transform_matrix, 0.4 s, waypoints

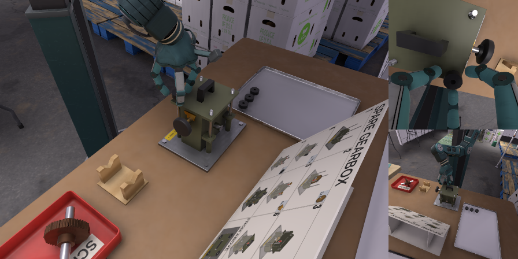R 187 -359 167, 1 0 -100, -87 -49 0, 46, tips 0 -31 153, 27 15 152, -27 16 153. Base. Camera 120 -893 571, 14 69 -70, 98 -19 1
matrix: 0.485 -0.874 0.005 0.187 -0.874 -0.485 -0.001 -0.359 0.003 -0.004 -1.000 0.167; gripper: 0.046; thumb: 0.000 -0.031 0.153; index: 0.027 0.015 0.152; middle: -0.027 0.016 0.153
base: 0.000 0.000 0.000

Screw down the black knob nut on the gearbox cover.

matrix: 0.482 -0.876 0.004 0.187 -0.876 -0.482 -0.001 -0.359 0.003 -0.003 -1.000 0.167; gripper: 0.022; thumb: 0.000 -0.020 0.151; index: 0.017 0.010 0.150; middle: -0.017 0.010 0.150
